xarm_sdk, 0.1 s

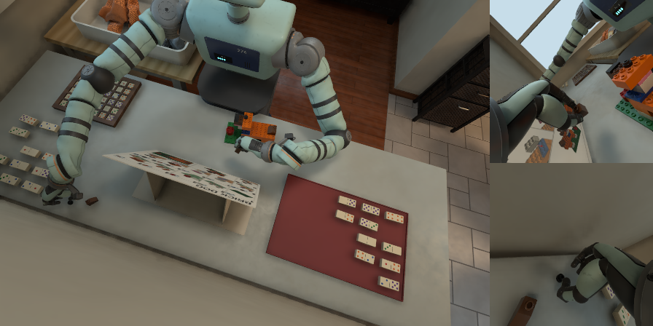R 754 -384 766, 5 2 -100, 63 -78 2, 14, tips 15 21 91, 14 59 92, 5 36 62. L 422 119 869, -10 -42 -90, 1 91 -42, 4, tips 13 -27 104, 14 -50 105, 6 -38 53. Base. Camera 777 199 1597, -39 -6 -92, -30 95 6
right.set_servo_cartesian([753.7, -384.2, 766.5, 179.0, -2.9, 39.2])
right.set_gripper_position(151)
right.move_thumb(14.6, 20.6, 90.7)
right.move_index(14.3, 58.5, 91.7)
right.move_middle(5.0, 36.5, 62.2)
left.set_servo_cartesian([421.8, 118.9, 868.6, -155.2, -4.8, 176.9])
left.set_gripper_position(43)
left.move_thumb(12.6, -27.2, 104.2)
left.move_index(14.0, -49.7, 105.1)
left.move_middle(5.6, -38.0, 52.9)
base.move(0.0, 0.0, 0.0)

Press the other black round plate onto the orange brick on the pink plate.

right.set_servo_cartesian([760.8, -384.9, 763.5, 178.1, -2.9, 36.7])
right.set_gripper_position(153)
right.move_thumb(14.6, 20.5, 90.7)
right.move_middle(5.0, 36.4, 62.2)
left.set_servo_cartesian([421.7, 119.1, 868.5, -155.1, -4.8, 176.9])
left.set_gripper_position(0)
left.move_thumb(14.8, -41.8, 99.7)
left.move_index(16.1, -34.6, 99.2)
left.move_middle(5.5, -38.1, 52.9)
